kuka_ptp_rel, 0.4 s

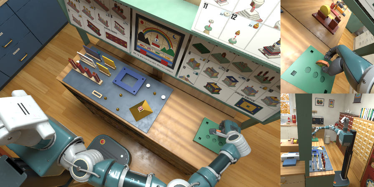R joints 106 76 -122 60 123 -49 -36, 545 -577 80, -5 3 -100, 99 15 -5, 28, tips 15 25 125, 24 68 125, 6 68 125, -10 40 65, -22 39 59. Torso joints 690. Base. Camera 184 -367 1027, 30 26 -92, 57 -82 -5

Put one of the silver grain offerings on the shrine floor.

PTP_REL {A1 4.47, A2 2.75, A3 0.50, A4 7.71, A5 -7.45, A6 -1.44, A7 7.20}
SET_ring({ring_x 0.0, ring_y 0.0, ring_z 1.0})
